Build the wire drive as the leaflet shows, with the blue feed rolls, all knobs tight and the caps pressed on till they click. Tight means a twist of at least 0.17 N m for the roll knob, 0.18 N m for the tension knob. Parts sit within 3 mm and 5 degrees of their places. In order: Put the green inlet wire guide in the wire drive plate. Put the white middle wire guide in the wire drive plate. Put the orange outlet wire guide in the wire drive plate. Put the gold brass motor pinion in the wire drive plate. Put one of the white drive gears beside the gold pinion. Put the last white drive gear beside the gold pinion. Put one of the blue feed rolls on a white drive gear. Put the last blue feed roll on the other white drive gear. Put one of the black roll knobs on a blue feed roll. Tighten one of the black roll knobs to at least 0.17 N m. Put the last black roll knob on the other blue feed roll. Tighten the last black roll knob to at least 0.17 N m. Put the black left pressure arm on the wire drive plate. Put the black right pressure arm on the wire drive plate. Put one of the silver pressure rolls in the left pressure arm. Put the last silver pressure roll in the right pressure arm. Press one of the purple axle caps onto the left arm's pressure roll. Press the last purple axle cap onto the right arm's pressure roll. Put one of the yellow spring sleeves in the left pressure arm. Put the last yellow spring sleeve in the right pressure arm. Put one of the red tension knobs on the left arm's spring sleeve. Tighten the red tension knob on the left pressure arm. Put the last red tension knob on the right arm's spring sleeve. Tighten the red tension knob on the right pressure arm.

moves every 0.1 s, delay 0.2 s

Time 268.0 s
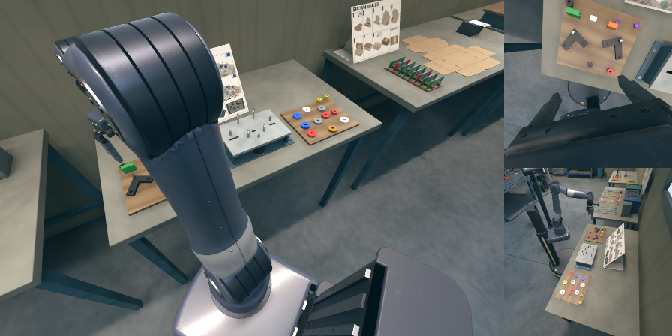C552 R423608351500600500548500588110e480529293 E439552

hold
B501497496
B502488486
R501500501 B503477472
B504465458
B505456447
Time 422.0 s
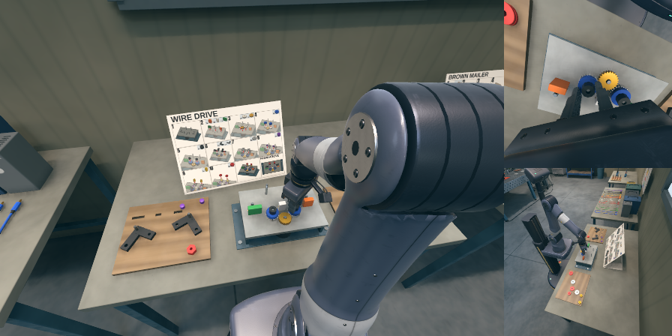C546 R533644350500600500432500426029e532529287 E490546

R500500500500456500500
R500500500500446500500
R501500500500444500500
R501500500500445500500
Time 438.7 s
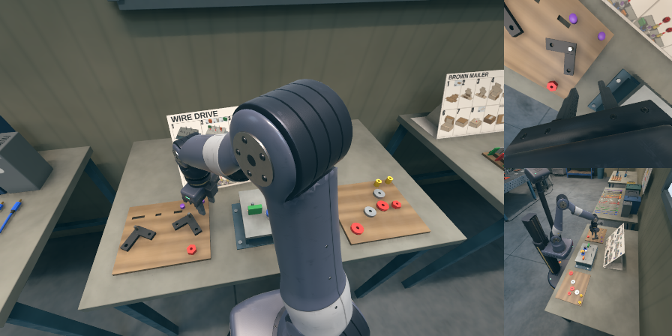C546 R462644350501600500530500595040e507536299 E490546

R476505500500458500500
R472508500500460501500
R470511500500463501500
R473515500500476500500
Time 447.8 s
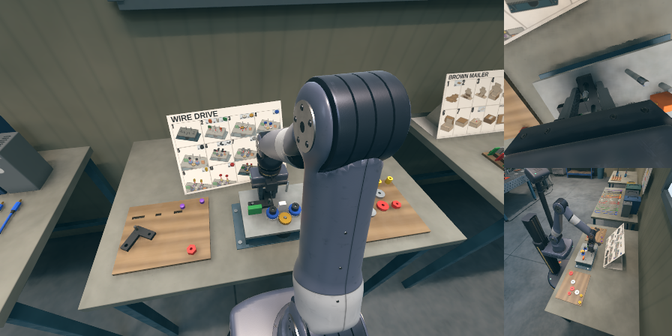C546 R512651365500600500599500516034e525534305 E490546

R498465497
R486465494500502500500
R472471492499507500500
R456482489499519500500
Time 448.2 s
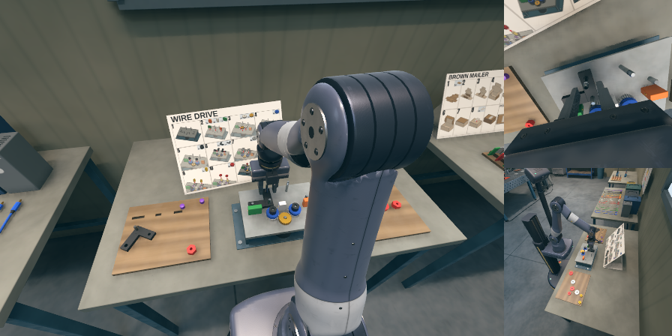C546 R511639365500600500599500516034e526531296 E490546

R445492486500531500506
R440501484500537500500
R440508484500540501500
R441512484500541501500
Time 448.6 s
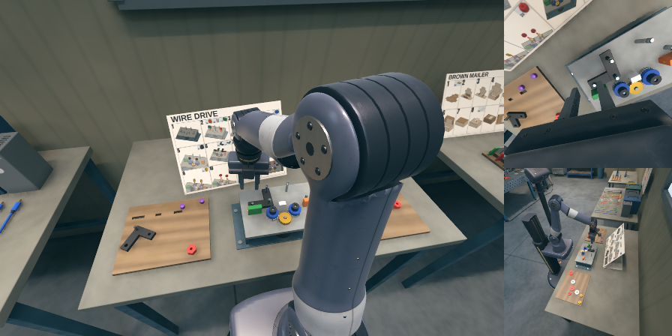C546 R491633360501600500598499482040e520531294 E490546

R441513484500541501500
R440514485500541501500
R441514486500541501500
R441514484500541501500
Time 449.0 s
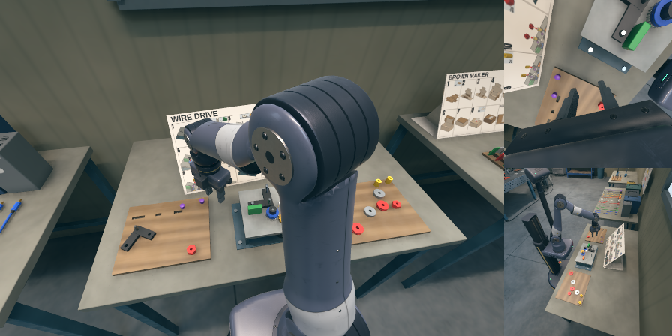C546 R465638353501600500570500429040e508535298 E490546

R442513483500541501500
R442512484500541501500
R442512485500540501500
R445514486500534501500
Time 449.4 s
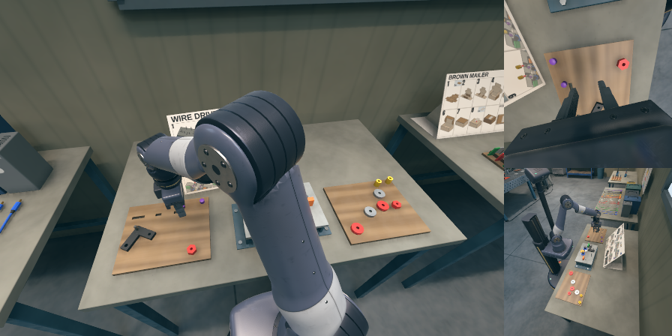C546 R439643346501600500517500401040e493542301 E490546

R452515487500525501500
R465516491500514501500
R478517494
R490515498500501501500
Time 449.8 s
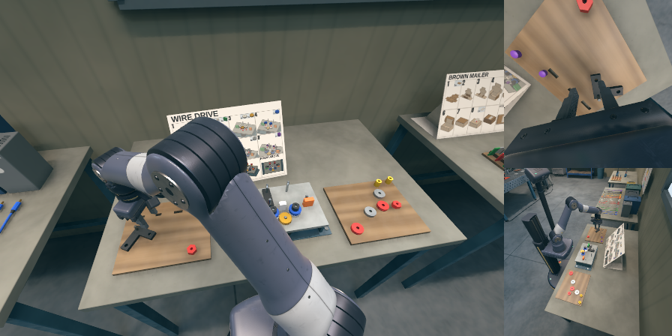C546 R417650340501600500472500404040e479552302 E490546

R498511500
R501505501
hold
hold
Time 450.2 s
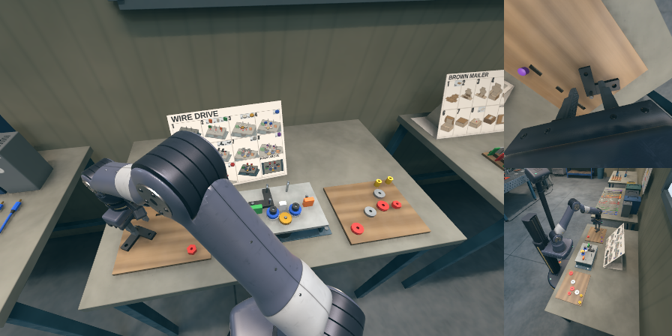C546 R413655340500600500470500405040e476555303 E490546

R501503499
R501508499
R500514498
R500518498
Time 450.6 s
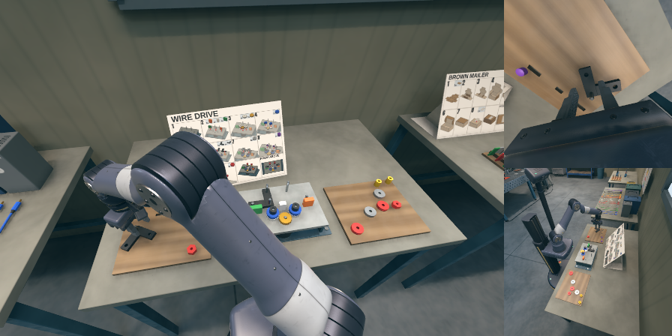C546 R413657339500600500470500405040e476555303 E490546

R501517499
R502513500
R502508500
R501505500
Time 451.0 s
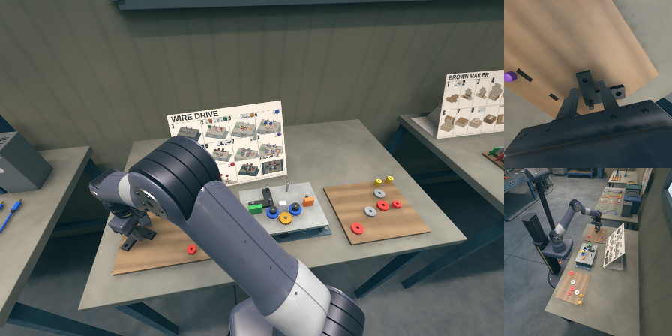C546 R413664339500600500470500405040e473558304 E490546

hold
hold
R501499500501500500460
hold
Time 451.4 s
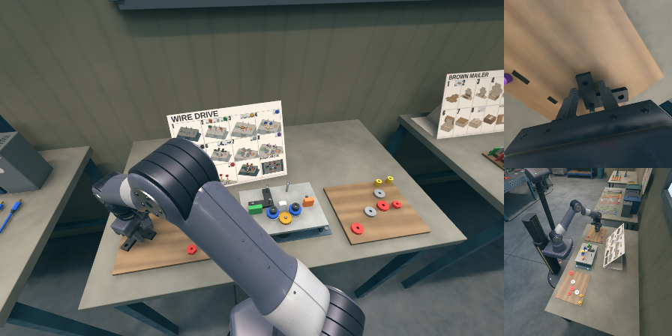C546 R413666339500600500470500405040e473559305 E490546

hold
hold
hold
hold
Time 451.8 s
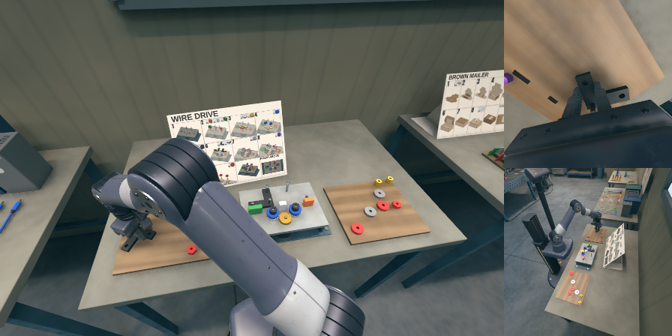C546 R413666339500600500470500405025e473559305 E490546

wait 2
R501493499
R504485500
R513476503500499500500
R525470506499496500500
R540471509500487500500
